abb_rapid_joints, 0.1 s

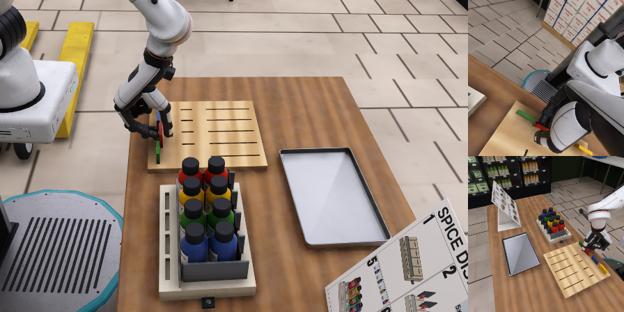R joints 12 11 122 -26 76 147, 439 -109 890, 31 2 -95, -95 -4 -31, 11, tips 21 32 178, 28 64 169, 7 65 168, -14 57 94, -30 55 85. Torso joints 505. Base. Camera 586 -1061 1644, 4 76 -65, 100 -1 6
MoveAbsJ [11.5,11.3,122.3,-26.3,76.2,147.2], vmax, fine, tool0;
g_MoveTo 11.0;
Set_thumb [21.0,32.2,178.0];
Set_index [28.3,63.9,169.2];
Set_middle [7.1,65.3,167.8];
Set_ring [-14.0,56.9,93.8];
Set_little [-30.4,55.1,84.8];
Set_torso [505.0];
Set_base [0.0,0.0,0.0];

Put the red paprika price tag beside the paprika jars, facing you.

g_MoveTo 5.8;
Set_thumb [21.6,39.1,178.5];
Set_index [28.3,63.4,169.0];
Set_middle [7.1,65.5,167.2];
Set_ring [-14.1,56.8,93.0];
Set_little [-30.2,55.1,84.8];
